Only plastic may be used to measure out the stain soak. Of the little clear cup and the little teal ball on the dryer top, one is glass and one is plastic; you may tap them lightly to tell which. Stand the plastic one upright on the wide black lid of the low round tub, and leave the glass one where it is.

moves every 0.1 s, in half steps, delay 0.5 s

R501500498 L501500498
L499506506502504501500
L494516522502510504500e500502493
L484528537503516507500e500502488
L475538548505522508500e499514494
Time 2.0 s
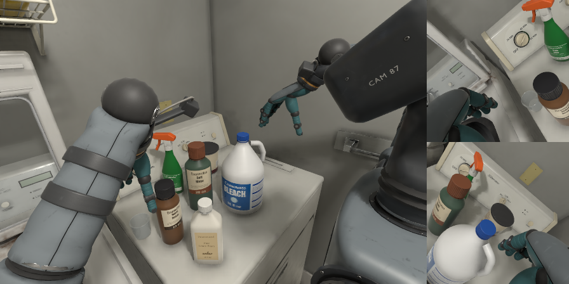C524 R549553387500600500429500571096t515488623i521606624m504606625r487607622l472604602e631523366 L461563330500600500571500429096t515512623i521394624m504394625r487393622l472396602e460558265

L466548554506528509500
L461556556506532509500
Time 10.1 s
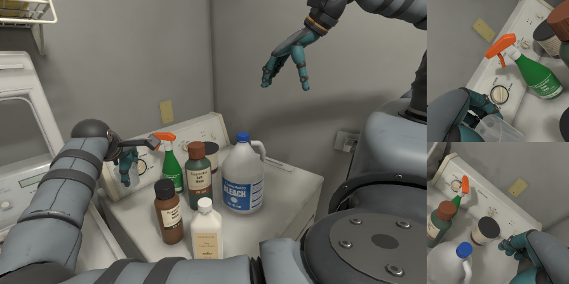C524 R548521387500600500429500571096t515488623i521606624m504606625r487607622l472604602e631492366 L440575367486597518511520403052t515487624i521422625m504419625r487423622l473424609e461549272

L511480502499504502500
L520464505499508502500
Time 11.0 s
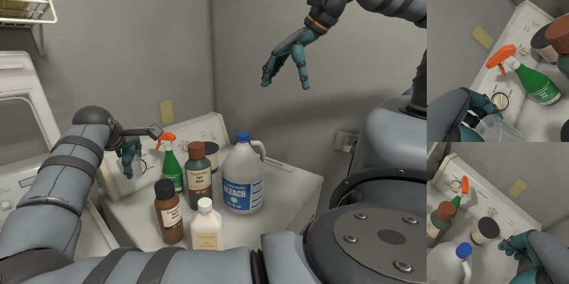C524 R548521388500600500429500571096t515488623i521606624m504606625r487607622l472604602e631492366 L446566369486597519505520402052t515487624i521422625m504419625r487423622l473424609e461545274

L604496491498510499500
L604502491500510500500
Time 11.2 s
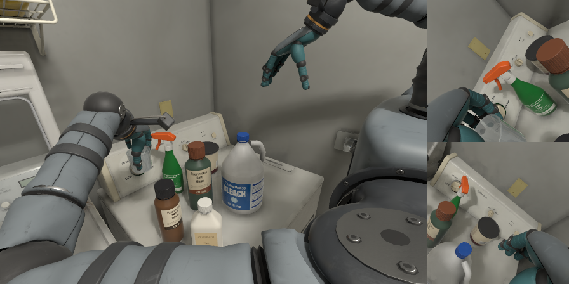C524 R549521388500600500429500571096t515488623i521606624m504606625r487607622l472604602e631492366 L456561369486597520500520402052t515487624i521422625m504419625r487423622l473424609e461544274

L602506490499510502500e507494535
L604510491500510500500e510496541
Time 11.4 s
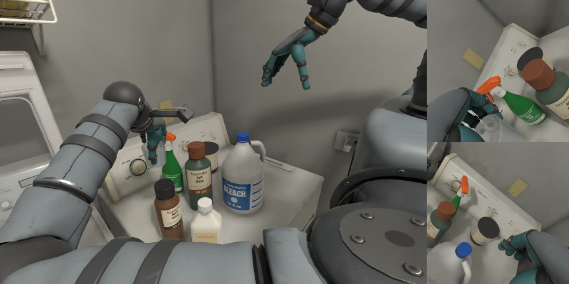C524 R549521388500600500429500571096t515488623i521606624m504606625r487607622l472604602e631492366 L467559368487597521496520402052t515487624i521422625m504419625r487423622l473424609e461543275

L604516491500510500500t500491499e515502549
L603520493500510500500e517506553
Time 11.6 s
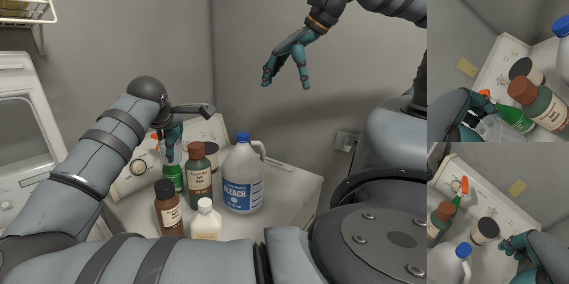C524 R549521388500600500429500571096t515488623i521606624m504606625r487607622l472604602e631492366 L478558367487597520492520402052t515487624i521422625m504419625r487423622l473424609e461543277

L601522496500508500500
L600528498500508500500
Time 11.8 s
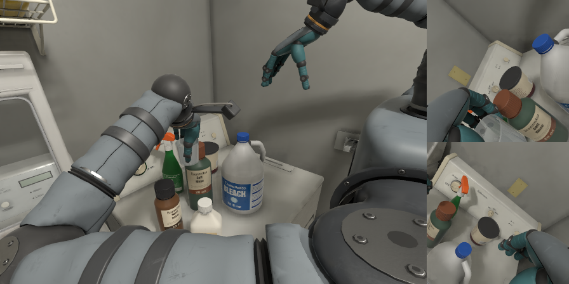C524 R549521388500600500429500571096t515488623i521606624m504606625r487607622l472604602e631492366 L490558366488597521489520403052t515487624i521422625m504419625r487423622l473424609e462543281

L600534501500510500500
L597538503500510500500
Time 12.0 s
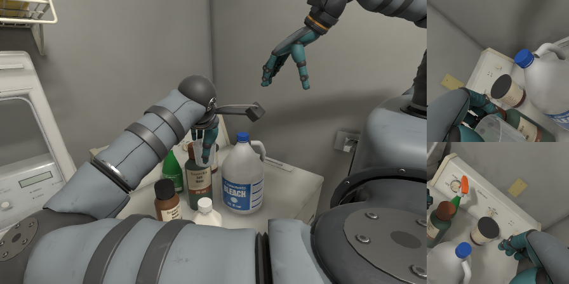C524 R549521388500600500429500571096t515488623i521606624m504606625r487607622l472604602e631492366 L501560365488597521485520403052t515487624i521422625m504419625r487423622l473424609e463543286

L594542508500510500500
L589548512500510500500
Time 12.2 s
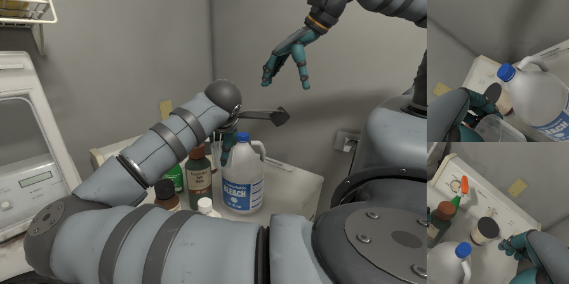C524 R549521388500600500429500571096t515488623i521606624m504606625r487607622l472604602e631492366 L513562365488597522482519404052t515487624i521422625m504419625r487423622l473424609e466543293

L585554515500510500500
L579560520500510500500e551520543
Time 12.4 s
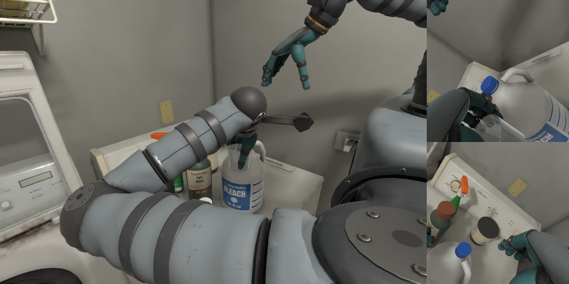C524 R549521388500600500429500571096t515488623i521606624m504606625r487607622l472604602e631492366 L524565365489597522479519404052t515487624i521422625m504419625r487423622l473424609e470545301

L572564528500510500500e550514538
L562568536502510501500e548522529
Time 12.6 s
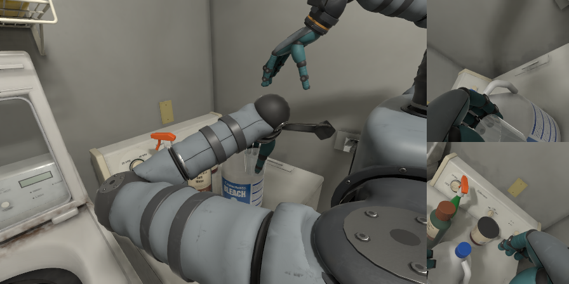C524 R549521388500600500429500571096t515488623i521606624m504606625r487607622l472604602e631492366 L534570366489597522475519405052t515487624i521422625m504419625r487423622l473424609e475547308

L552574541502510501500e547538519
L538578549500510500500e549564504
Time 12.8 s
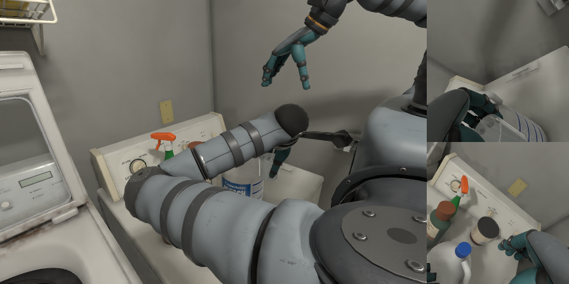C524 R549521388500600500429500571096t515488623i521606624m504606625r487607622l472604602e631492366 L542574368490597522472519406052t515487624i521422625m504419625r487423622l473424609e479549311

L527578555501510498500e550578491
L514576553503508499500e545566488
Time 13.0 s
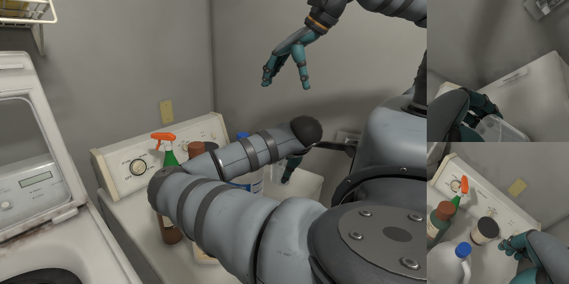C524 R549521388500600500429500571096t515488623i521606624m504606625r487607622l472604602e631492366 L553583371491597522468518407052t515487624i521422625m504419625r487423622l473424609e487552318

L504570551502506501500e539548491
L494560548502506501500e535536493
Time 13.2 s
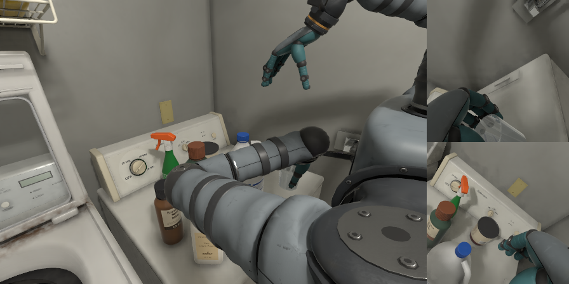C524 R549521388500600500429500571096t515488623i521606624m504606625r487607622l472604602e631492366 L560591375491597523464518408052t515487624i521422625m504419625r487423622l473424609e493556320

L491552541501506498500
L493546524
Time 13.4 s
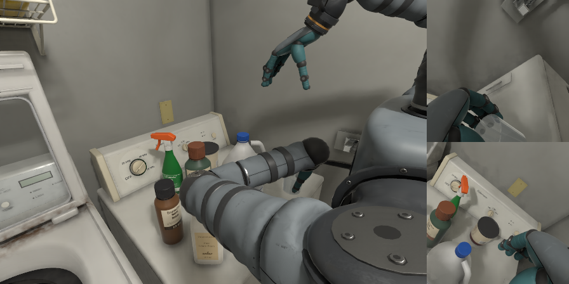C524 R549521388500600500429500571096t515488623i521606624m504606625r487607622l472604602e631491366 L564599381491597522461517410052t515487624i521422625m504419625r487423622l473424609e498564319

L494538506
L496530500
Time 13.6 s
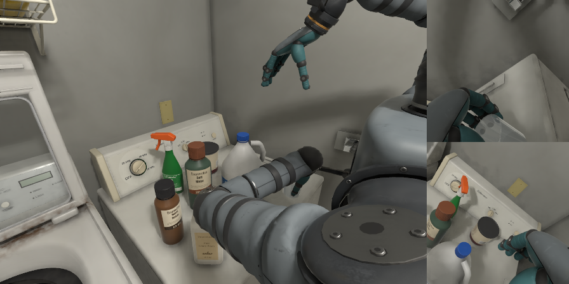C524 R549521388500600500429500571096t515488623i521606624m504606625r487607622l472604602e631491366 L565608387492597523458517411052t515487624i521422625m504419625r487423622l473424609e503570319

L497524498e511516490
L498516496502500501500e511514493
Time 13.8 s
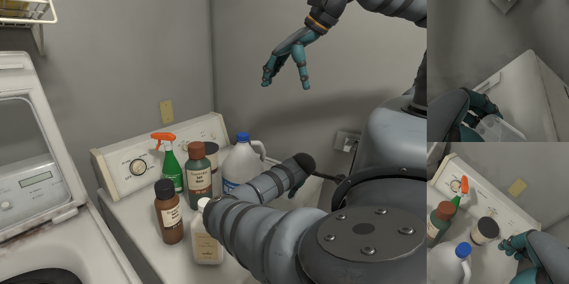C524 R549521388500600500429500571096t515488623i521606624m504606625r487607622l472604602e631491366 L565614393492597523456517412052t515487624i521422625m504419625r487423622l473424609e506572318

L498510496
hold
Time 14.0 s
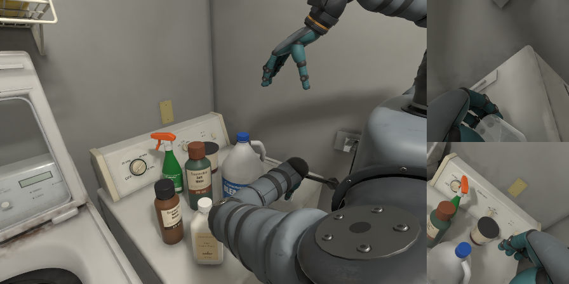C524 R549521388500600500429500571096t515488623i521606624m504606625r487607622l472604602e631491366 L565619395493597523455517412052t515487624i521422625m504419625r487423622l473424609e507574317

Li499502500r501503499
hold
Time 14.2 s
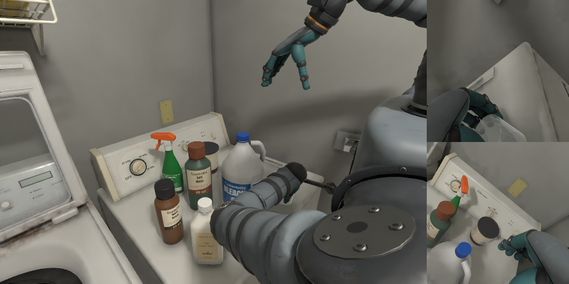C524 R549521388500600500429500571096t515488623i521606624m504606625r487607622l472604602e631491366 L564622395493597523456518412052t515487624i521422625m504419625r487423622l473424609e508575316

hold
Lt500496500i500501500m500503500r500501500
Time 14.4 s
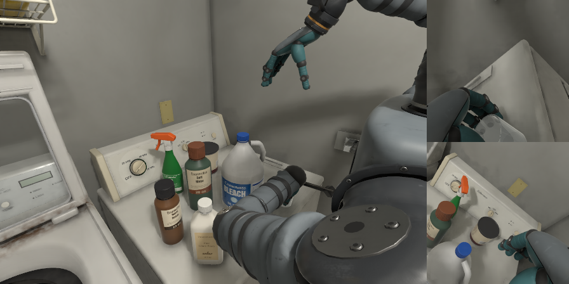C524 R549521388500600500429500571096t515488623i521606624m504606625r487607622l472604602e631491366 L564624395493597524455518412052t515487624i521422625m504419625r487423622l473424609e508576316

Lt500499500i501500500m500500501r500500501
Lt500501500i500499500m500499500r500499500l500499500
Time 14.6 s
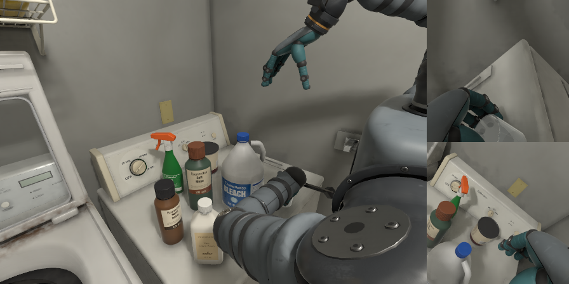C524 R549521388500600500429500571096t515488623i521606624m504606625r487607622l472604602e631491366 L564624395493597524455518412053t515488624i521421625m504418626r487423622l473424609e508576316

Lt500502500i500498500m500498500r500498500l500498500
Lt500502500i500497500m500498499r500497500l500497500
Lt500503500i500497500m500497500r500497500l500496500
Lt500508500i500491500m500492500r500489500l500488500
Lt500512500i500487500m500487500r500484500l500485498
Lt500513500i500486500m500488500r500485500l500487497
